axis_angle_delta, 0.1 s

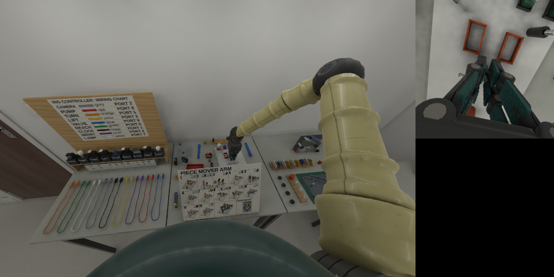R 724 -236 53, 3 0 -100, 9 -100 0, 8. Base. Head -5 45. Camera 131 -8 847, 70 -6 -71, -9 -100 0

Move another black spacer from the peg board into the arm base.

position: 0.0 0.0 -0.5; gripper: 0.0
base: 0.0 0.0 0.0
